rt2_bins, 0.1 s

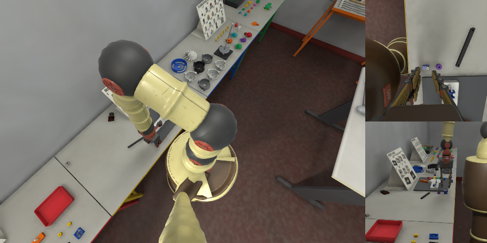R 310 68 65, 0 0 -100, 100 10 0, 33. Camera 12 147 973, 26 -32 -91, -77 -64 0

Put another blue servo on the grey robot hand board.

0 128 128 127 128 127 128 191
